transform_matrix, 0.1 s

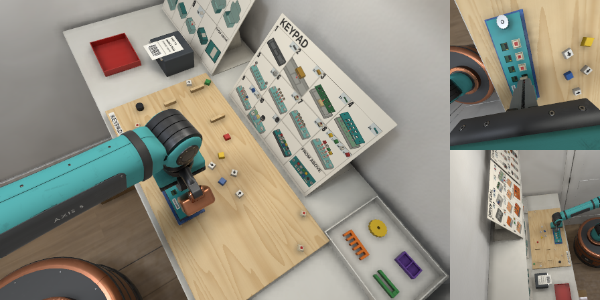R 631 80 78, 0 0 -100, 100 -4 0, 3. Camera 549 -165 721, 31 37 -87, 84 -54 7
matrix: 0.036 0.999 -0.001 0.631 0.999 -0.036 -0.001 0.080 -0.002 -0.001 -1.000 0.078; gripper: 0.003

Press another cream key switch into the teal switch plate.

matrix: 0.044 0.999 0.005 0.631 0.999 -0.044 -0.002 0.080 -0.002 0.005 -1.000 0.067; gripper: 0.000
